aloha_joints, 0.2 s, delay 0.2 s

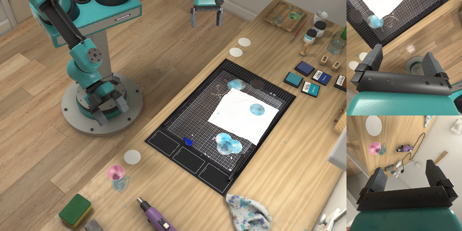R joints 1 41 88 57 -5 -23, 781 -258 205, 80 13 -59, 39 63 67, 94. L joints -5 22 114 -19 19 173, 623 253 269, 43 -24 -87, -42 -91 4, 94. Camera 1461 -536 1175, -47 37 -80, 56 82 5
[-0.083, 0.390, 1.987, -0.328, 0.337, 3.011, 1.00, 0.017, 0.712, 1.543, 0.995, -0.080, -0.403, 1.00]

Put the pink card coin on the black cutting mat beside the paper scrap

[-0.083, 0.390, 1.987, -0.327, 0.338, 3.010, 1.00, 0.013, 0.754, 1.516, 0.909, -0.148, -0.022, 1.00]
